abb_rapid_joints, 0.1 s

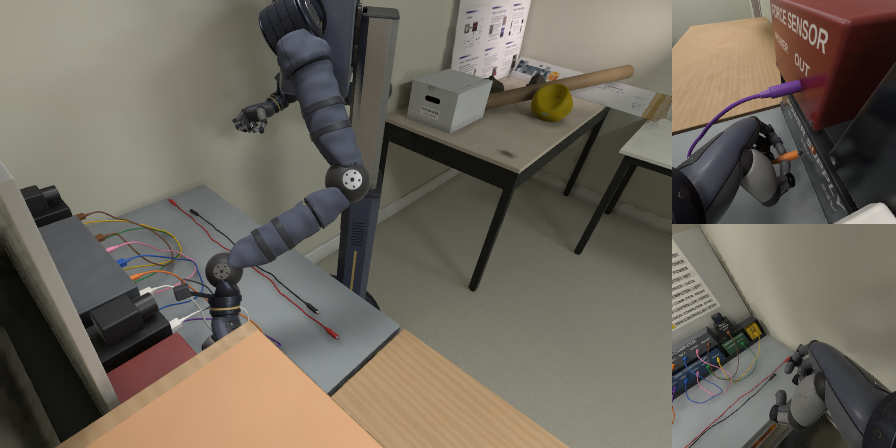R joints -42 4 11 125 73 -54 -9, 281 -122 223, 3 85 -53, 100 -4 0, 15, tips 17 25 106, 18 68 107, 6 44 74, -10 40 66, -21 39 59. L joints -32 24 30 82 -8 -59 142, 156 670 50, 40 33 -85, 77 -62 12, 1, tips 18 -34 106, 19 -57 108, 6 -43 68, -10 -41 61, -21 -40 55. Torso joints 881. Base. Camera -91 1106 786, 4 -81 -59, -99 -9 6
T_ROB_R: MoveAbsJ [-41.7,3.9,11.0,125.3,73.0,-54.3,-8.7], vmax, fine, tool0;
T_ROB_R: g_MoveTo 15.3;
T_ROB_R: Set_thumb [17.4,25.4,106.2];
T_ROB_R: Set_index [17.6,67.8,107.4];
T_ROB_R: Set_middle [6.3,43.6,74.0];
T_ROB_R: Set_ring [-9.8,40.2,65.8];
T_ROB_R: Set_little [-21.0,39.4,59.1];
T_ROB_L: MoveAbsJ [-32.3,24.0,29.5,82.0,-7.6,-59.2,141.7], vmax, fine, tool0;
T_ROB_L: g_MoveTo 0.8;
T_ROB_L: Set_thumb [18.0,-34.3,105.9];
T_ROB_L: Set_index [18.7,-56.8,107.7];
T_ROB_L: Set_middle [6.4,-43.5,67.9];
T_ROB_L: Set_ring [-9.8,-40.7,60.9];
T_ROB_L: Set_little [-21.3,-40.3,54.8];
Set_torso [881.3];
Set_base [0.0,0.0,0.0];

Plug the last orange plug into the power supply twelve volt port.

T_ROB_R: g_MoveTo 14.8;
T_ROB_R: Set_thumb [18.0,25.4,106.6];
T_ROB_R: Set_middle [6.3,43.5,73.3];
T_ROB_R: Set_ring [-9.8,40.1,65.8];
T_ROB_R: Set_little [-21.5,39.4,58.5];
T_ROB_L: MoveAbsJ [-31.9,24.2,29.5,81.6,-7.6,-59.1,141.6], vmax, fine, tool0;
T_ROB_L: g_MoveTo 0.0;
T_ROB_L: Set_thumb [18.0,-36.1,104.9];
T_ROB_L: Set_index [19.3,-54.5,106.4];
T_ROB_L: Set_middle [6.4,-43.5,67.8];
T_ROB_L: Set_ring [-9.9,-40.0,61.1];
T_ROB_L: Set_little [-21.0,-39.8,55.0];
